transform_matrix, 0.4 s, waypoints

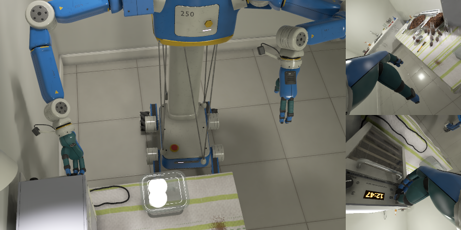R 626 -446 297, 100 7 0, -3 46 -89, 18, tips 18 26 124, 21 59 125, 4 59 125. L 516 229 488, 0 0 -100, -100 0 0, 96, tips 15 12 123, 21 -106 124, 4 -106 125. Base. Camera 1388 -198 1726, -57 6 -82, 7 100 2
right matrix: 0.062 -0.033 0.998 0.626 -0.887 0.457 0.070 -0.446 -0.458 -0.889 -0.001 0.297; gripper: 0.018; thumb: 0.018 0.026 0.124; index: 0.021 0.059 0.125; middle: 0.004 0.059 0.125
left matrix: 0.000 -1.000 -0.001 0.516 -1.000 0.000 0.000 0.229 0.000 0.001 -1.000 0.488; gripper: 0.096; thumb: 0.015 0.012 0.123; index: 0.021 -0.106 0.124; middle: 0.004 -0.106 0.125
base: 0.000 0.000 0.000

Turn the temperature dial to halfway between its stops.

right matrix: 0.062 -0.032 0.998 0.627 -0.889 0.452 0.070 -0.446 -0.453 -0.891 0.000 0.297; gripper: 0.004; thumb: 0.016 0.045 0.118; index: 0.020 0.046 0.120; middle: 0.005 0.055 0.123
left matrix: 0.000 -1.000 -0.001 0.517 -1.000 0.000 0.000 0.228 0.000 0.001 -1.000 0.487
base: 0.000 0.000 0.001
